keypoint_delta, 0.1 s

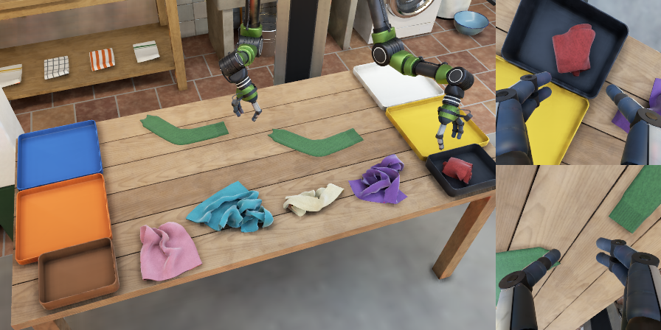R -9 1265 1417, -1 100 0, -84 -1 54, 49, tips 0 -34 145, 12 32 147, -12 33 147. L 765 1253 1256, 22 93 -28, -78 0 -62, 76, tips 0 48 146, 12 -45 146, -12 -46 147. Base. Camera 1393, 0 74 67, 100 0 0

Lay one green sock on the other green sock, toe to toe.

R538506501505500498496501501t500500500i500500500m500500500 L452495526502506527474505498t500488500i500509500m500512500 B500500500
